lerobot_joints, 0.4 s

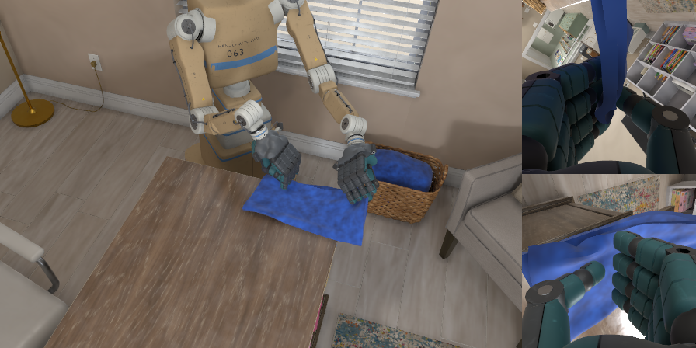R joints 47 13 92 27 -99 -12, 704 -133 848, 46 30 -84, 70 46 55, 9, tips 0 -19 180, 43 16 183, 14 16 183, -14 16 183, -43 16 183. L joints 61 6 47 36 -27 -78, 927 40 897, 88 -40 -25, 19 78 -59, 1, tips 0 18 181, 43 -9 184, 14 -9 184, -14 -9 184, -43 -9 184. Torso joints 366. Camera 1728 -751 2145, -61 31 -73, 45 89 0
{"right_j1.pos": 47.4, "right_j2.pos": 13.0, "right_j3.pos": 91.8, "right_j4.pos": 27.4, "right_j5.pos": -99.3, "right_j6.pos": -12.2, "right_grip.pos": 6, "right_thumb_x.pos": 0.0, "right_thumb_y.pos": -18.9, "right_thumb_z.pos": 179.8, "right_index_x.pos": 42.7, "right_index_y.pos": 15.7, "right_index_z.pos": 183.4, "right_middle_x.pos": 14.2, "right_middle_y.pos": 15.7, "right_middle_z.pos": 183.4, "right_ring_x.pos": -14.2, "right_ring_y.pos": 15.7, "right_ring_z.pos": 183.4, "right_little_x.pos": -42.7, "right_little_y.pos": 15.7, "right_little_z.pos": 183.4, "left_j1.pos": 61.2, "left_j2.pos": 5.9, "left_j3.pos": 46.6, "left_j4.pos": 36.2, "left_j5.pos": -27.1, "left_j6.pos": -78.1, "left_grip.pos": 1, "left_thumb_x.pos": 0.0, "left_thumb_y.pos": 17.8, "left_thumb_z.pos": 181.2, "left_index_x.pos": 42.7, "left_index_y.pos": -9.4, "left_index_z.pos": 184.3, "left_middle_x.pos": 14.2, "left_middle_y.pos": -9.5, "left_middle_z.pos": 184.3, "left_ring_x.pos": -14.2, "left_ring_y.pos": -9.4, "left_ring_z.pos": 184.3, "left_little_x.pos": -42.7, "left_little_y.pos": -9.4, "left_little_z.pos": 184.3, "t1.pos": 365.9}

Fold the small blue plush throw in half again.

{"right_j1.pos": 46.5, "right_j2.pos": 12.8, "right_j3.pos": 90.8, "right_j4.pos": 26.7, "right_j5.pos": -98.7, "right_j6.pos": -13.2, "right_grip.pos": 6, "right_thumb_x.pos": 0.0, "right_thumb_y.pos": -19.6, "right_thumb_z.pos": 180.1, "right_index_x.pos": 42.7, "right_index_y.pos": 16.1, "right_index_z.pos": 183.5, "right_middle_x.pos": 14.2, "right_middle_y.pos": 16.1, "right_middle_z.pos": 183.5, "right_ring_x.pos": -14.2, "right_ring_y.pos": 16.1, "right_ring_z.pos": 183.5, "right_little_x.pos": -42.7, "right_little_y.pos": 16.1, "right_little_z.pos": 183.5, "left_j1.pos": 61.2, "left_j2.pos": 5.9, "left_j3.pos": 46.7, "left_j4.pos": 36.1, "left_j5.pos": -27.1, "left_j6.pos": -78.1, "left_grip.pos": 0, "left_thumb_x.pos": 0.0, "left_thumb_y.pos": 2.8, "left_thumb_z.pos": 175.1, "left_index_x.pos": 42.7, "left_index_y.pos": -2.9, "left_index_z.pos": 181.9, "left_middle_x.pos": 14.2, "left_middle_y.pos": -3.0, "left_middle_z.pos": 181.9, "left_ring_x.pos": -14.2, "left_ring_y.pos": -3.0, "left_ring_z.pos": 181.9, "left_little_x.pos": -42.7, "left_little_y.pos": -2.9, "left_little_z.pos": 181.9, "t1.pos": 365.9}
